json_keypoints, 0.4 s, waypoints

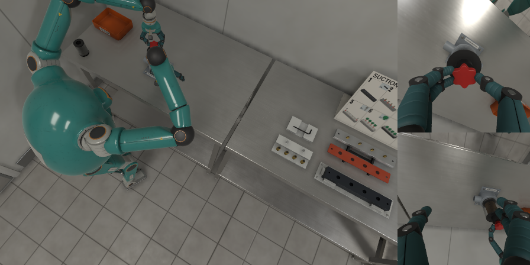R 448 -139 1156, 28 20 -94, -55 83 1, 122, tips 0 -71 145, 12 68 146, -12 68 146. L 528 90 1105, 0 0 -100, -76 65 0, 36, tips 0 28 145, 12 -25 146, -12 -24 146. Base. Camera 98 -716 2088, 27 27 -92, 76 -64 4
{"right": {"points": [414.0, -162.4, 1268.6, 487.2, -197.7, 1155.3, 408.8, -79.5, 1156.6], "thumb": [0.0, -70.5, 145.5], "index": [11.5, 68.5, 146.5], "middle": [-11.5, 68.5, 146.5]}, "left": {"points": [528.5, 89.9, 1225.0, 506.9, 108.2, 1105.1, 549.1, 71.9, 1104.9], "thumb": [0.0, 28.0, 144.5], "index": [11.5, -25.2, 146.4], "middle": [-11.5, -24.3, 146.0]}, "base": [0.0, 0.0, 0.000]}

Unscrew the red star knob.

{"right": {"points": [413.8, -162.5, 1268.7, 487.1, -197.8, 1155.5, 408.6, -79.5, 1156.8], "thumb": [0.0, -69.8, 145.0], "index": [11.5, 68.9, 146.3], "middle": [-11.5, 68.9, 146.3]}, "left": {"points": [528.0, 89.1, 1224.9, 507.7, 105.9, 1105.2, 546.3, 73.9, 1104.6], "thumb": [0.0, 29.1, 144.5], "index": [11.5, -26.3, 146.4], "middle": [-11.5, -25.4, 146.1]}, "base": [-0.2, 0.0, 0.000]}
